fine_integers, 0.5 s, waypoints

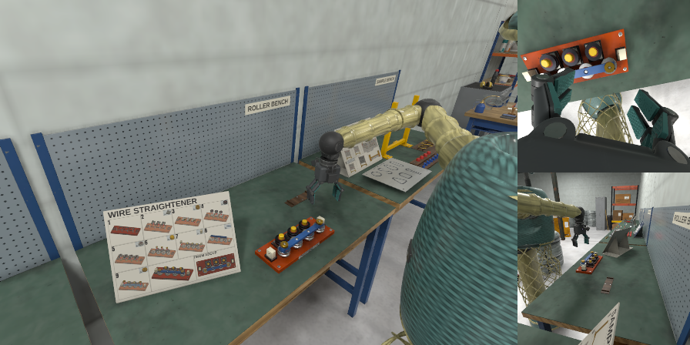R 488 -343 212, -1 0 -100, -77 -64 1, 96. Base. Camera 290 603 808, 41 -79 -46, -88 -47 2
48757,-34293,21192,28450,-13255,-105,9642,0,0,0

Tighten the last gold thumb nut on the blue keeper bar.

48583,-33471,23457,29840,-9740,-134,11200,3,7,-1
